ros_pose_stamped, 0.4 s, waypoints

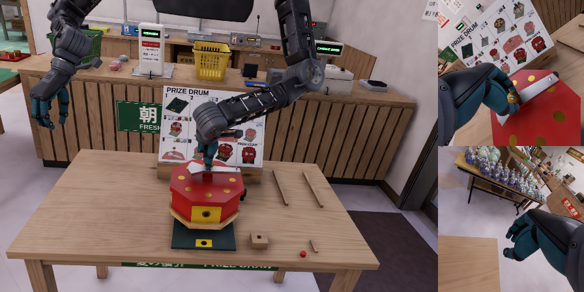R 386 -342 1142, 0 0 -100, 92 -38 0, 22, tips 15 29 124, 24 66 126, 7 65 125, -10 41 66. L 293 84 1016, 0 0 -100, 99 12 0, 24, tips 15 -26 124, 23 -66 126, 6 -63 125, -10 -43 55. Base. Camera 1110 123 1516, -88 -1 -47, -7 99 10
right_pose: {position: {x: 0.3865, y: -0.3419, z: 1.1421}, orientation: {x: -0.831, y: -0.556, z: -0.001, w: 0.000}}
right_gripper: {position: 0.0220}
right_thumb: {thumb_x: 0.0151, thumb_y: 0.0286, thumb_z: 0.1242}
right_index: {index_x: 0.0236, index_y: 0.0657, index_z: 0.1257}
right_middle: {middle_x: 0.0067, middle_y: 0.0654, middle_z: 0.1252}
right_ring: {ring_x: -0.0099, ring_y: 0.0405, ring_z: 0.0657}
left_pose: {position: {x: 0.2931, y: 0.0839, z: 1.0156}, orientation: {x: -0.663, y: -0.749, z: 0.002, w: 0.001}}
left_gripper: {position: 0.0236}
left_thumb: {thumb_x: 0.0152, thumb_y: -0.0259, thumb_z: 0.1244}
left_index: {index_x: 0.0233, index_y: -0.0658, index_z: 0.1256}
left_middle: {middle_x: 0.0059, middle_y: -0.0632, middle_z: 0.1250}
left_ring: {ring_x: -0.0100, ring_y: -0.0432, ring_z: 0.0554}
base: {forward: 0.0000, left: 0.0000, turn_left: 0.000}

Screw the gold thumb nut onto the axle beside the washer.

right_pose: {position: {x: 0.3866, y: -0.3415, z: 1.1419}, orientation: {x: -0.831, y: -0.556, z: -0.001, w: 0.000}}
right_thumb: {thumb_x: 0.0151, thumb_y: 0.0287, thumb_z: 0.1242}
right_index: {index_x: 0.0236, index_y: 0.0658, index_z: 0.1257}
right_middle: {middle_x: 0.0067, middle_y: 0.0654, middle_z: 0.1251}
right_ring: {ring_x: -0.0099, ring_y: 0.0397, ring_z: 0.0653}
left_pose: {position: {x: 0.2948, y: 0.0851, z: 1.0146}, orientation: {x: -0.662, y: -0.750, z: 0.001, w: 0.000}}
left_gripper: {position: 0.0235}
left_thumb: {thumb_x: 0.0151, thumb_y: -0.0249, thumb_z: 0.1244}
left_index: {index_x: 0.0233, index_y: -0.0669, index_z: 0.1256}
left_middle: {middle_x: 0.0058, middle_y: -0.0643, middle_z: 0.1250}
left_ring: {ring_x: -0.0099, ring_y: -0.0428, ring_z: 0.0558}
